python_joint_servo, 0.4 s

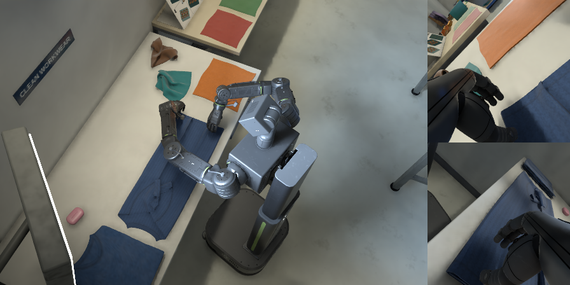R joints 42 51 -60 107 94 -70 -65, 397 -137 857, -1 2 -100, -29 96 3, 42, tips 13 12 104, 18 67 105, 4 67 105, -10 67 102, -23 69 92. L joints 67 4 -77 49 89 -50 -40, 603 -75 857, 1 -2 -100, -29 96 -2, 42, tips 13 -12 104, 18 -66 105, 3 -67 105, -11 -67 102, -23 -69 92. Torso joints 739. Base. Camera -251 745 2641, 29 -39 -87, -77 -64 3
right.servo_j([0.739, 0.884, -1.048, 1.871, 1.646, -1.223, -1.126])
right.gripper.move(0.042)
right.move_thumb(0.013, 0.012, 0.104)
right.move_index(0.018, 0.067, 0.105)
right.move_middle(0.004, 0.067, 0.105)
right.move_ring(-0.010, 0.067, 0.102)
right.move_little(-0.023, 0.069, 0.092)
left.servo_j([1.161, 0.072, -1.345, 0.847, 1.547, -0.878, -0.695])
left.gripper.move(0.042)
left.move_thumb(0.013, -0.012, 0.104)
left.move_index(0.018, -0.066, 0.105)
left.move_middle(0.003, -0.067, 0.105)
left.move_ring(-0.011, -0.067, 0.102)
left.move_little(-0.023, -0.069, 0.092)
torso.move(0.739)
base.move(0.000, 0.000, 0.000)

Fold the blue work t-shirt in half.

right.servo_j([0.732, 0.882, -1.051, 1.862, 1.642, -1.216, -1.135])
left.servo_j([1.153, 0.069, -1.344, 0.838, 1.547, -0.874, -0.702])
left.move_index(0.018, -0.067, 0.105)
base.move(0.000, 0.000, -0.001)
